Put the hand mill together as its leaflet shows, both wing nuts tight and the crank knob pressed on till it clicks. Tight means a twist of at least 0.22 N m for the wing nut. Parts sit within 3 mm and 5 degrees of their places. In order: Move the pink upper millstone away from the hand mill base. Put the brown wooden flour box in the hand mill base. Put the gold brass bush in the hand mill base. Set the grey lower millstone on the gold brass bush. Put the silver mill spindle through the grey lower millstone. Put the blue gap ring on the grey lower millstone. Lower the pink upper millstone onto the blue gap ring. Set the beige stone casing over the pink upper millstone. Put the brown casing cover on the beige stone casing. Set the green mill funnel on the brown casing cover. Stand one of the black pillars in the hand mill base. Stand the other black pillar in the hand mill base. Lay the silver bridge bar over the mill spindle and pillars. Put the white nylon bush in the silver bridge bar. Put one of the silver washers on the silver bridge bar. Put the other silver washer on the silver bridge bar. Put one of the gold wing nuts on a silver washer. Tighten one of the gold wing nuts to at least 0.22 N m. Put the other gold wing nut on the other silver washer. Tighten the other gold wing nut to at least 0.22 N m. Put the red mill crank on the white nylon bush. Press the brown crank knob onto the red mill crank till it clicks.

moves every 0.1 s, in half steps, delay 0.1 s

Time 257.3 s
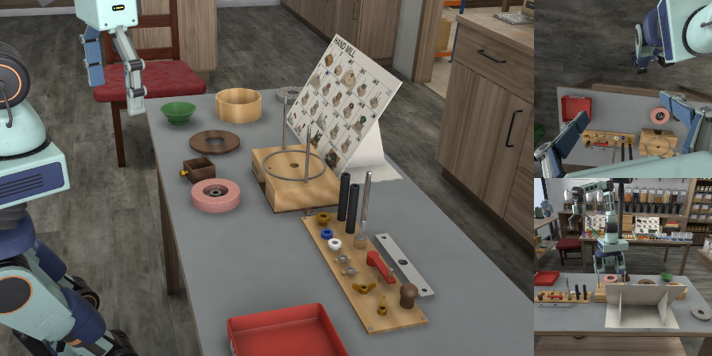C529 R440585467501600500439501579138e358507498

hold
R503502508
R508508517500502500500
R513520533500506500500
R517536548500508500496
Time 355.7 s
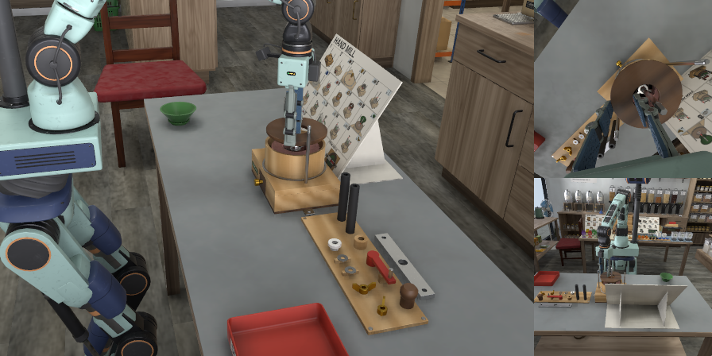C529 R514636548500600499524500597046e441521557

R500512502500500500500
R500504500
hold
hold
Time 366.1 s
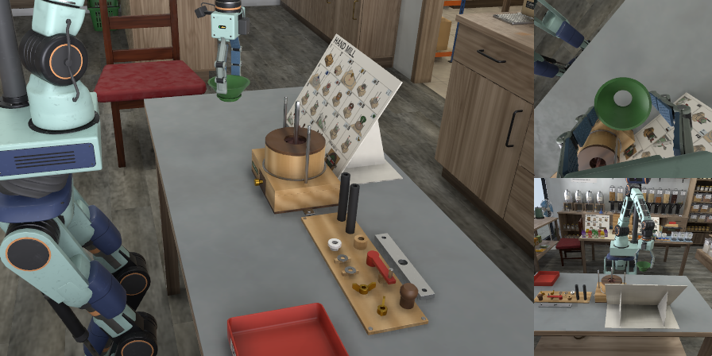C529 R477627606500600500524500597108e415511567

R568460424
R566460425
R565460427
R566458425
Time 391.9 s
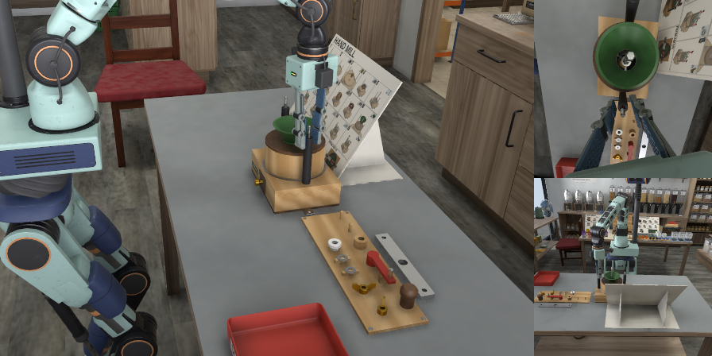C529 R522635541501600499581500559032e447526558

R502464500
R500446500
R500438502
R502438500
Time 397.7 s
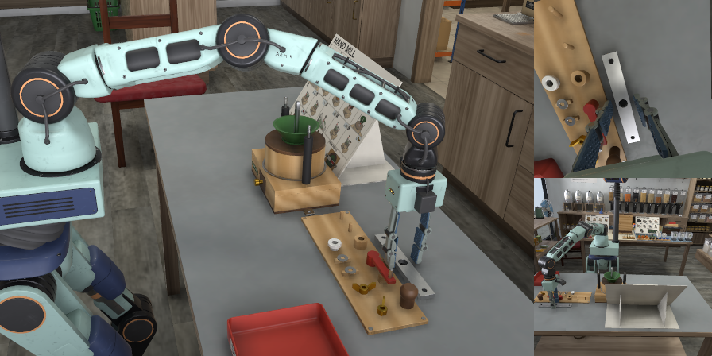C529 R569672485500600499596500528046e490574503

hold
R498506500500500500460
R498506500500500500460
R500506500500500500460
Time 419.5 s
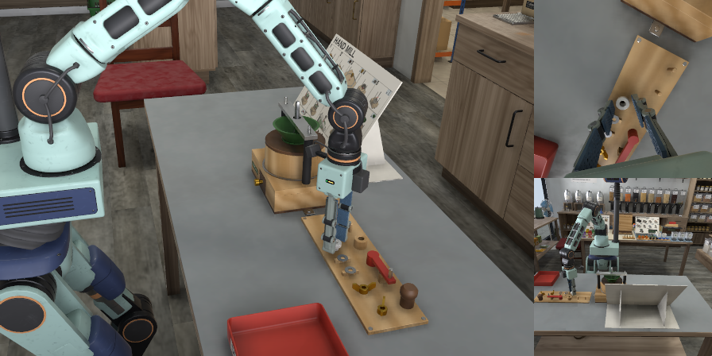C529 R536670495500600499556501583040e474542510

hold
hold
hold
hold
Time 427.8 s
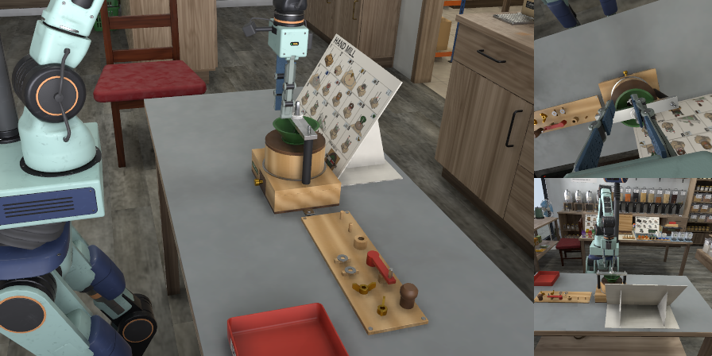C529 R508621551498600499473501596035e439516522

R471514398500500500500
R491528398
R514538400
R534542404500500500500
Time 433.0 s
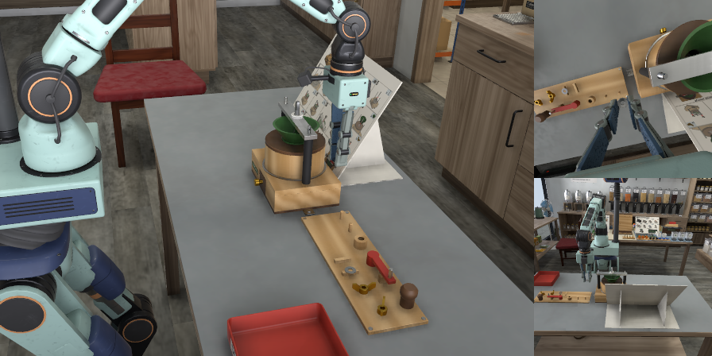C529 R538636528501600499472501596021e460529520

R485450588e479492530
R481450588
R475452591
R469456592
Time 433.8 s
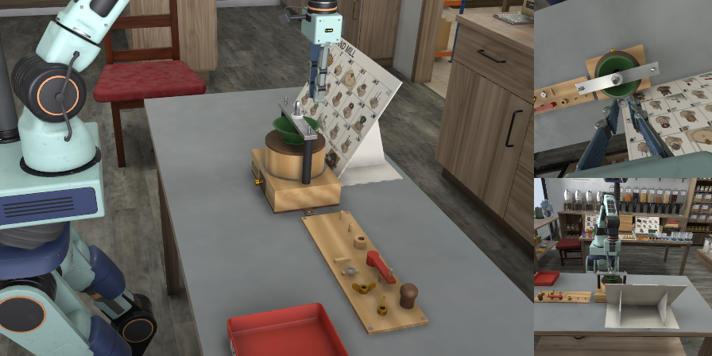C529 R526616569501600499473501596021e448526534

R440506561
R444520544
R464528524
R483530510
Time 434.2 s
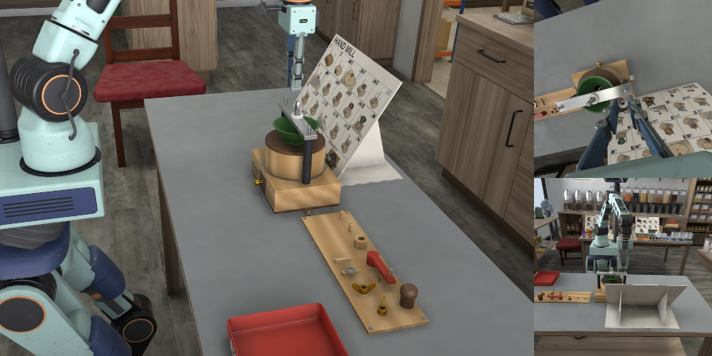C529 R515617581501600499472501596021e444524537

R496522502
R500512500
R502504500502500500500
hold
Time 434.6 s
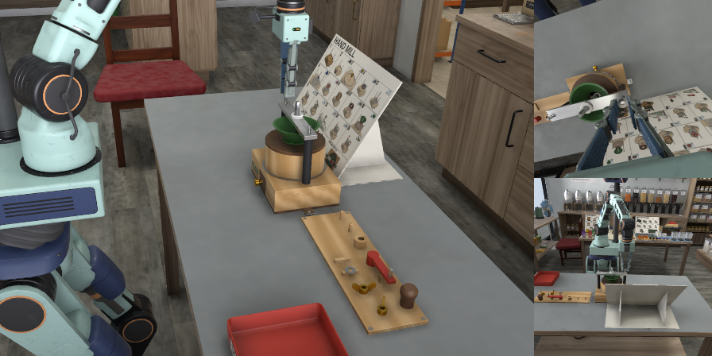C529 R512622582500600499472501596021e444525538

R500500500
hold
hold
R498504500498500502500
R496506502496500504500
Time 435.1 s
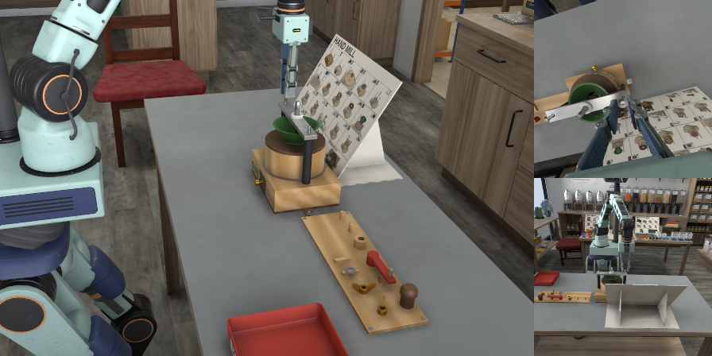C529 R512622582500600500472500596021e444524537

R498508502
R498506500
R498504500
R500504500
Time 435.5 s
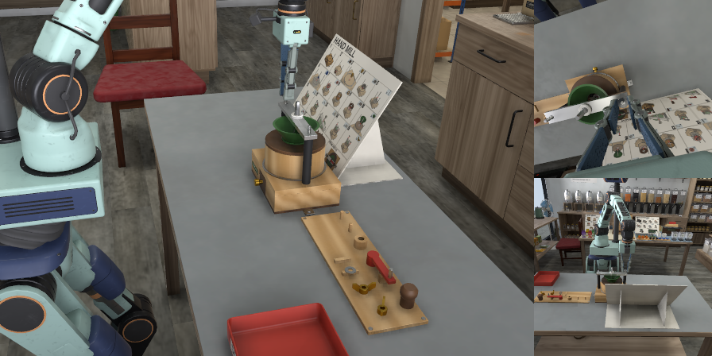C529 R512623582498600499472501596021e445526538

R500506500
R500506500
R500500500
hold
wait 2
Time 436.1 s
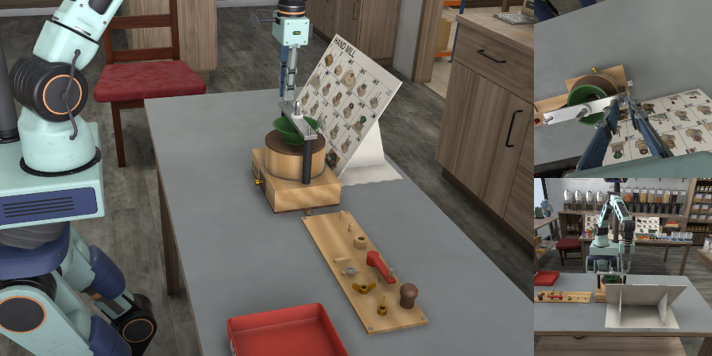C529 R512624582498600499472501596021e445526538

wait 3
R500496500
hold
hold
R502502500
R502504500
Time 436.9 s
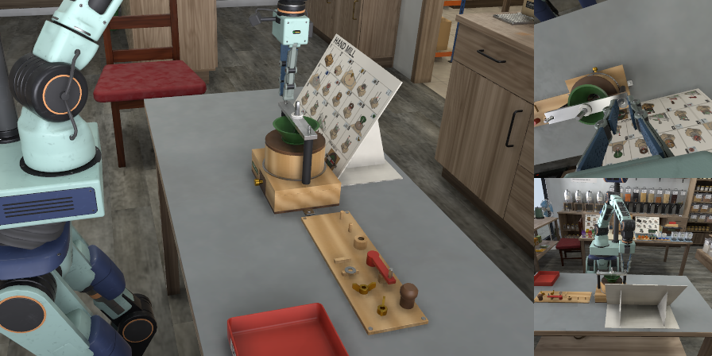C529 R512623582498600499472501596021e445526538

R500506500
R498506500
R498506500
R498510500
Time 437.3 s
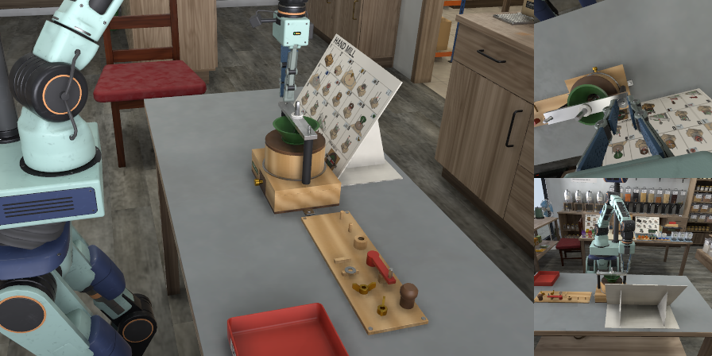C529 R512624582499600499472501596021e445526539

R500512500
R500510500
R500506500
R500502500
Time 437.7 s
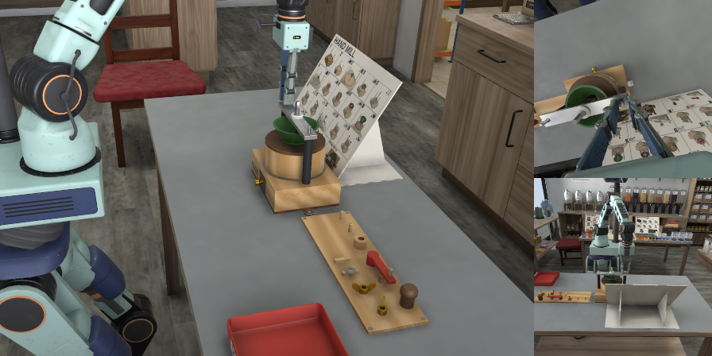C529 R512627582498600499472501596021e445526539

hold
hold
R500500500500500500515
R500500500500500500509
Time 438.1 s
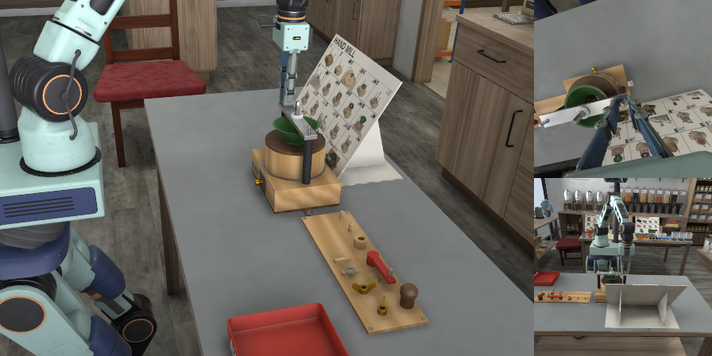C529 R512627582498600499472501596021e445526539

hold
hold
hold
R500486500
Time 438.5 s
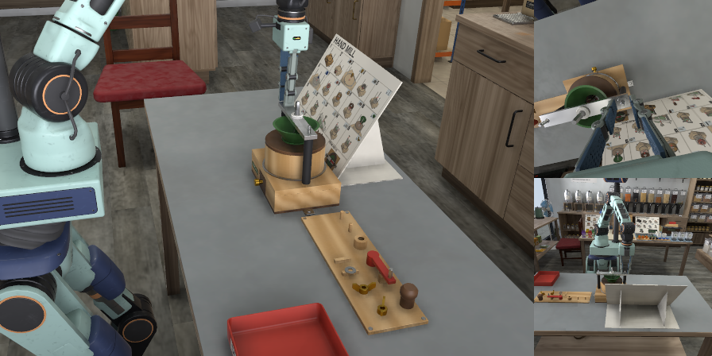C529 R512627582498600499472501596030e445526539

R502470500
R519462488
R541466472
R559476450
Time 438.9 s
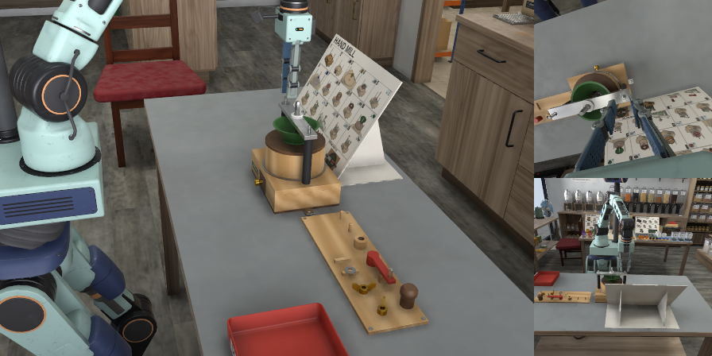C529 R515620580499600499472501596030e445526538

R567490431
R565502415
R557512408502500498500
R546520403
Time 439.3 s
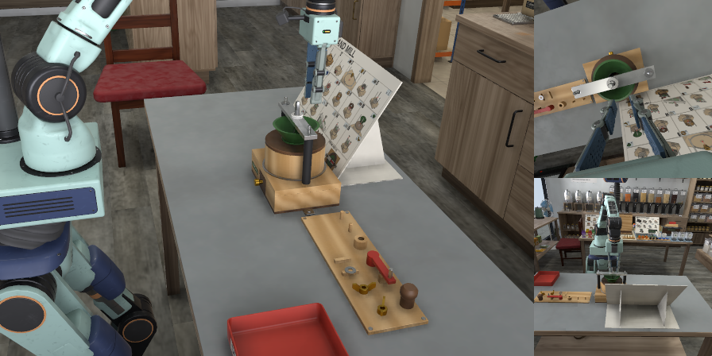C529 R528619565498600499472501596030e452528533

R536526402
R532532398
R526534399
R521536397
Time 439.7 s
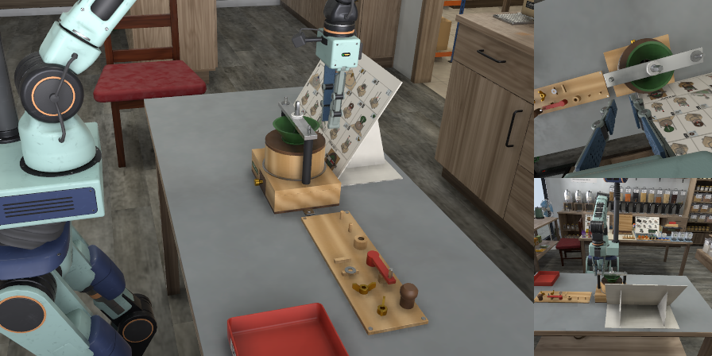C529 R536625543499600500472500596030e456527525

R519540397
R515542398
R512542402500500498500
R512542402
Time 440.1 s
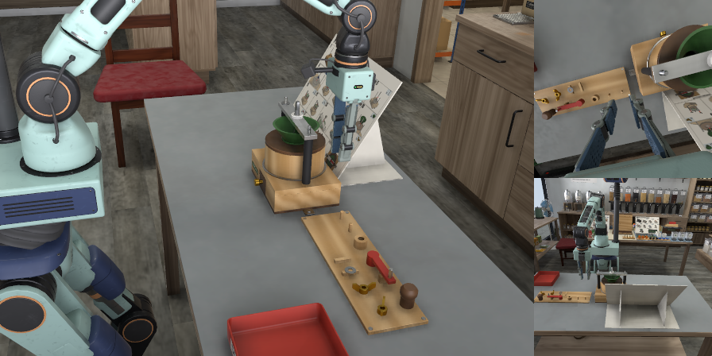C529 R540635518499600500472500596030e462529514

R507546399
R505548395
R503550395
R503550399
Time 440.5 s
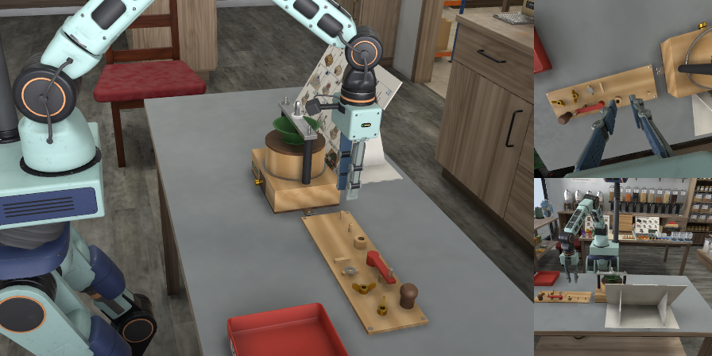C529 R541644498500600500472500596030e466531507

R502552403
R501552415500500498500e525526467
R503554429e525530471
R505550453
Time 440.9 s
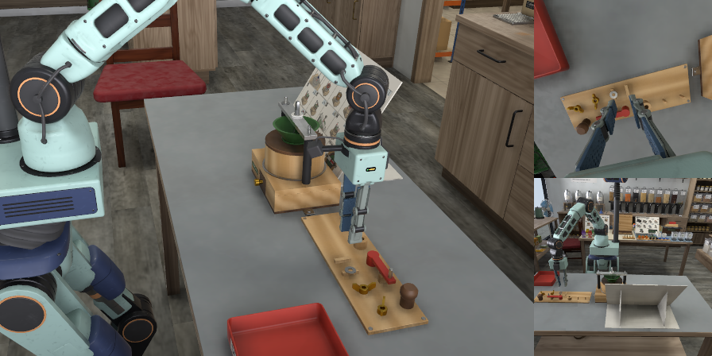C529 R542656479500600500472500596030e471537498

R504542477
R501528494
R500516500
hold
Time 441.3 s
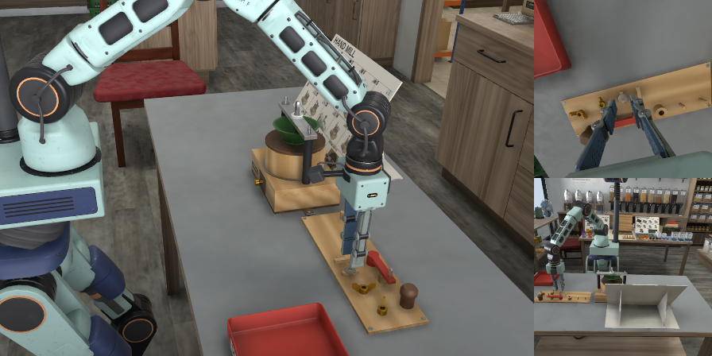C529 R542663474500600500472500596030e475542494

hold
hold
R500514500
R500528500
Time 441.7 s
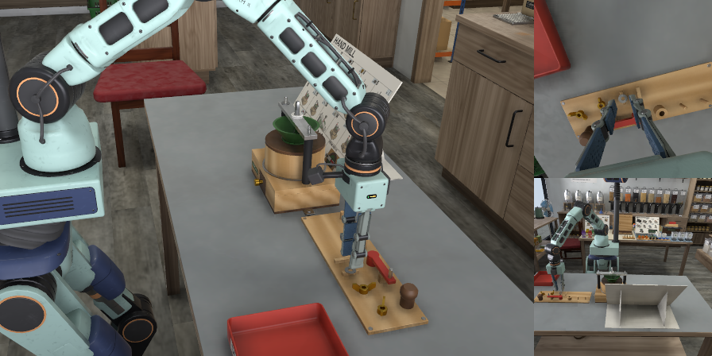C529 R542664474501600500472500596030e475542494

R500532500
R500526500
R500518500
R500508500
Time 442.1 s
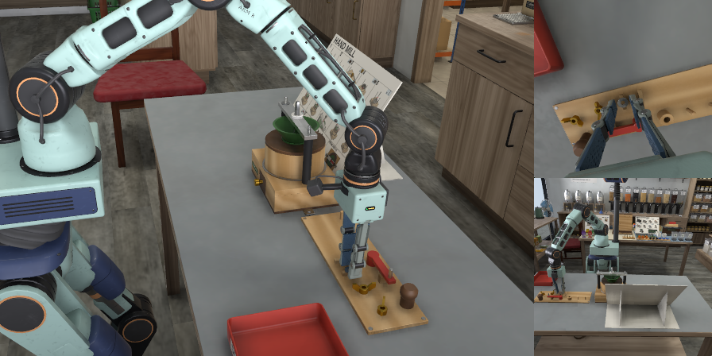C529 R542671474500600500472500596030e478546494

R500502500
R498500500500500500487
hold
R500500500
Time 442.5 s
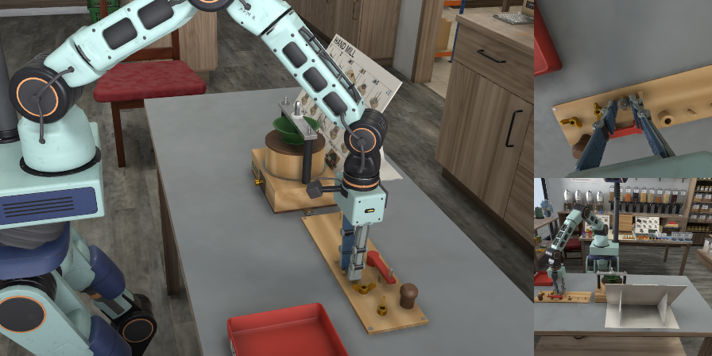C529 R542671474500600500472500596024e478546494

hold
hold
R500500500500500500494
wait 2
R499482506
R497462514
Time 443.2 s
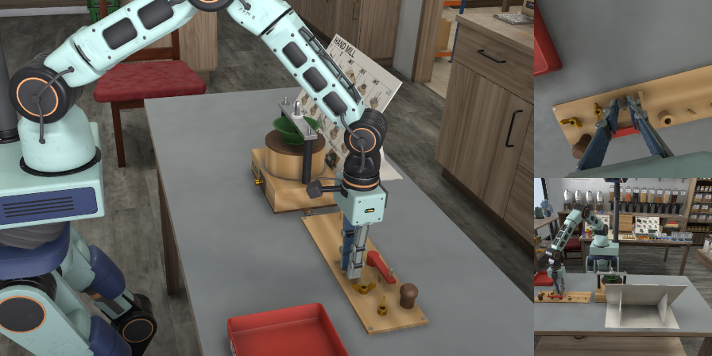C529 R542671474500600500472500596021e478546494

R493442531
R489434547
R484428562
R477428571
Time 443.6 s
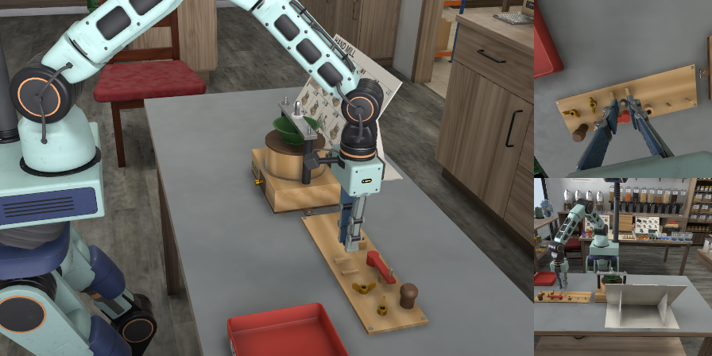C529 R540658482501600500472500596021e473538498

R474430575
R474432579
R476434579
R476438579
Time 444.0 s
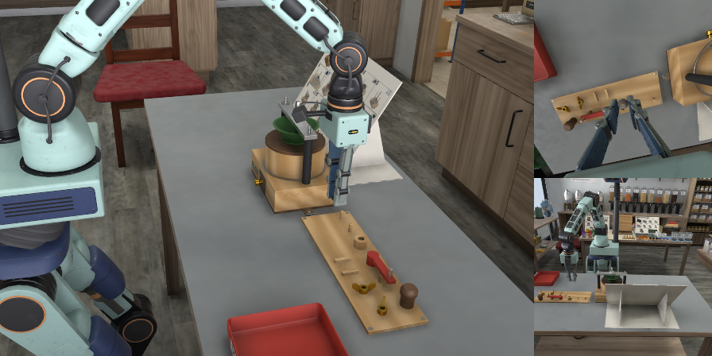C529 R535643499501600500472501596021e462528506

R476438581
R474440581
R475440585
R475442587
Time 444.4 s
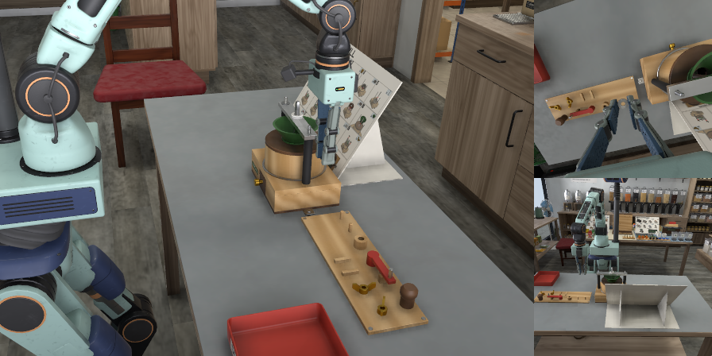C529 R529629517501600500472500596021e453521512

R479450583
R480458575
R483472564
R485490552500500500500
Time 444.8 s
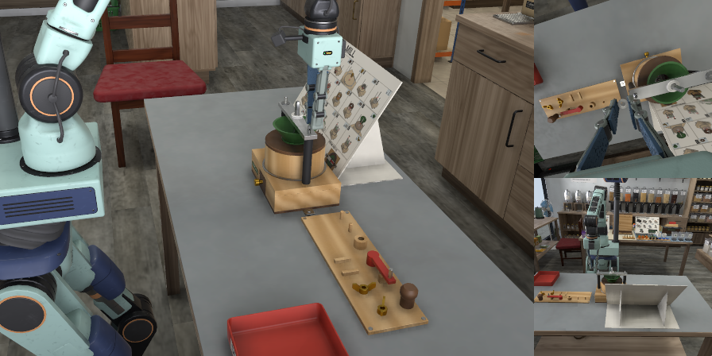C529 R525619534501600500472501596021e446518517

R491510533
R496524517
R498522504
R500512500
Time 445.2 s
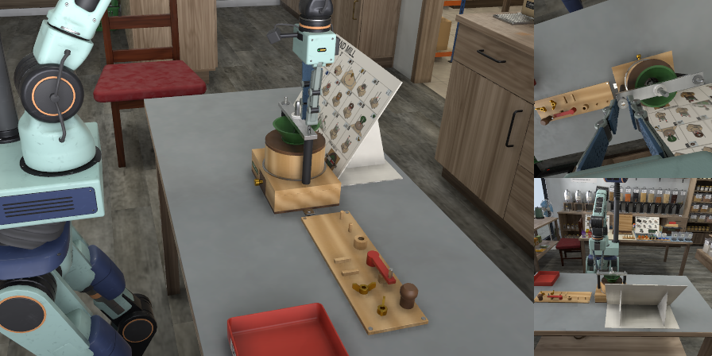C529 R523621540500600499472501596021e445518520

hold
R500502498
hold
hold
hold
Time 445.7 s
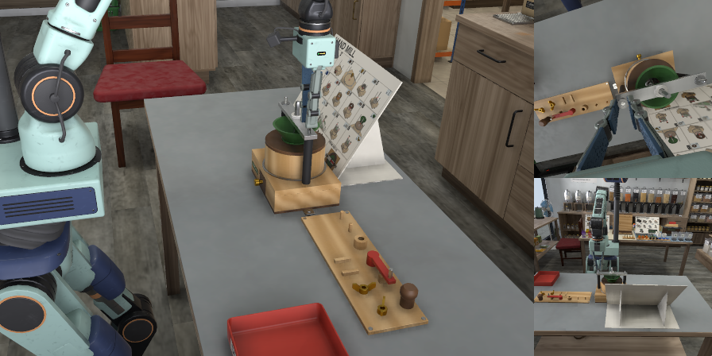C529 R523622540501600500472501596021e446518520

R502504500498500504500
R502506500499500506500
R502508500
R502504498500500502500
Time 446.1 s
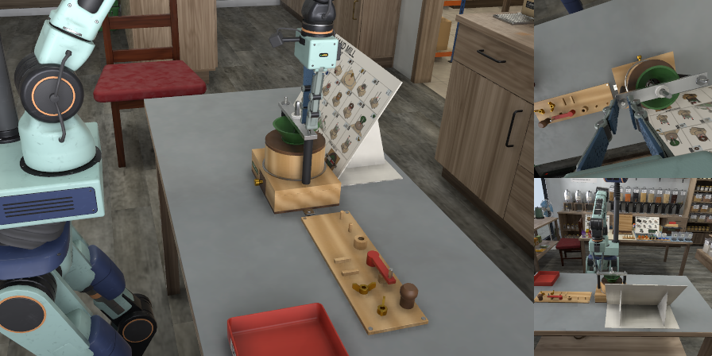C529 R523623540498600499473500596021e447519520

R500504498
R500506500
R500506502
R500500500
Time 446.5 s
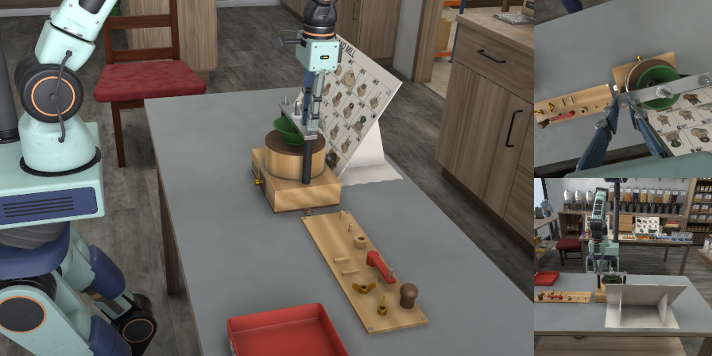C529 R524624540497600499473500596021e448520520

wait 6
R500498500
R500496500
hold
R500500500
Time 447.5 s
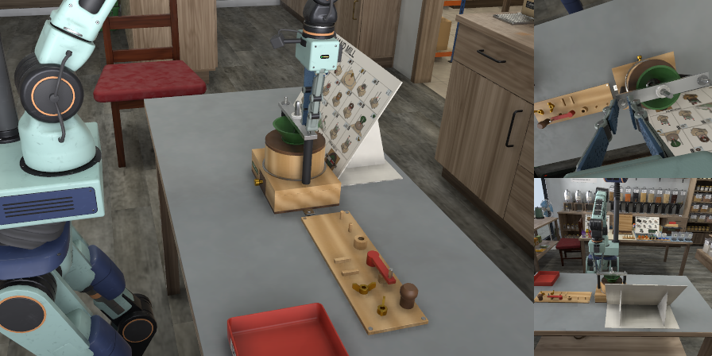C529 R524623540497600499472500596021e448520520

R500504500
R500506500
R500506500
R500506500
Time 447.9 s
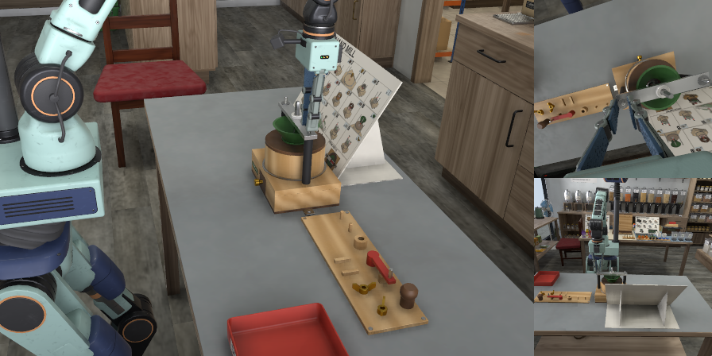C529 R524624540497600499473500596021e448520520

R500510500
R500512500
R500510500
R500508500
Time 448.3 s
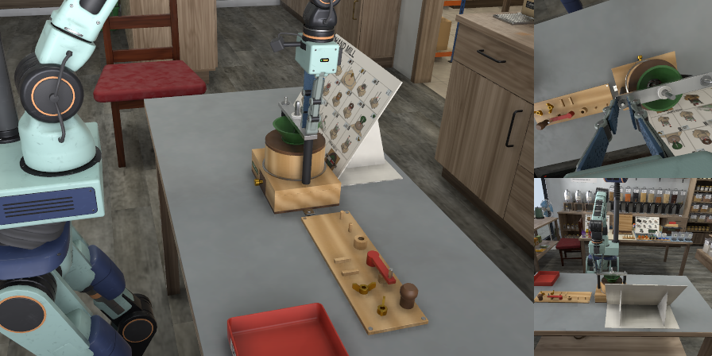C529 R523626540497600499473500596021e449521521

R500504500
hold
hold
R500500500500500500514
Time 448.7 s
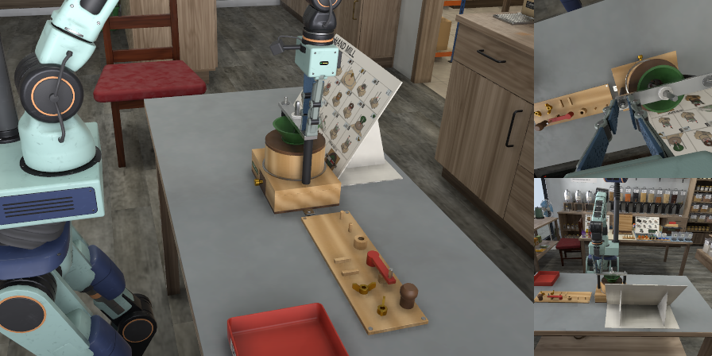C529 R523627539497600499473500596021e449521521

R500500500500500500509
hold
hold
R500496500
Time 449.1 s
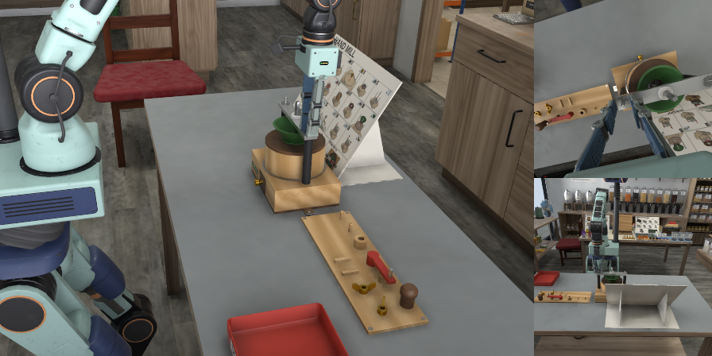C529 R523627539497600499473500596030e449521521

R500480498
R503466492
R509462475500502500500
R515466454500502500503
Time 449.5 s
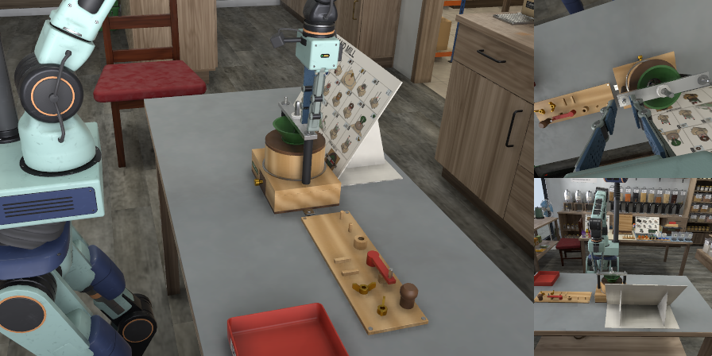C529 R524622538497600499473500596030e448520520

R523480431500504498503
R527500413500506498496
R528518407500506500500
R528528405500506500500
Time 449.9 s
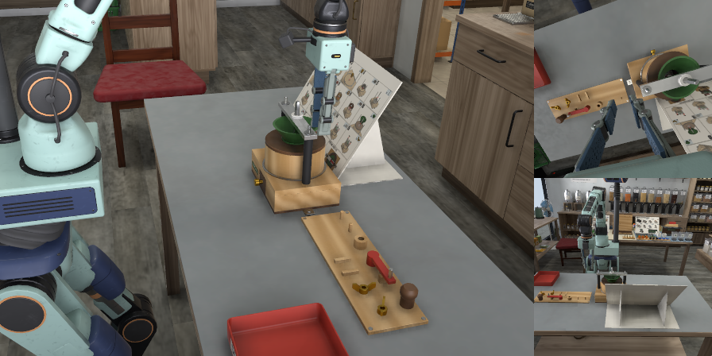C529 R529619522498600499476500597028e449519515

R528534407500506498500
R529540409500506498500
R529544411500504498500
R529548411500504498500
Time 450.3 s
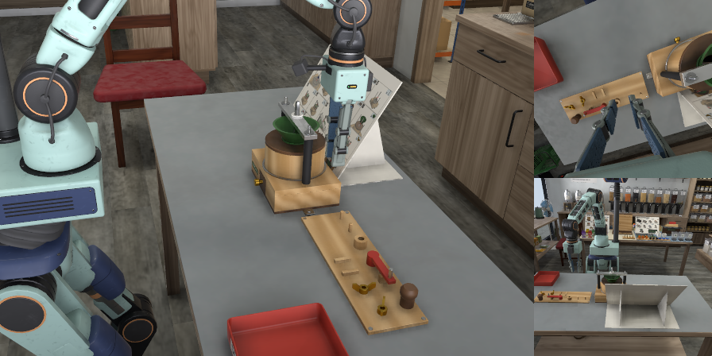C529 R535627502498600500480500598028e455522508

R527548413500506498500
R525552413500506498500
R521556415500504498500
R520556420500504498500
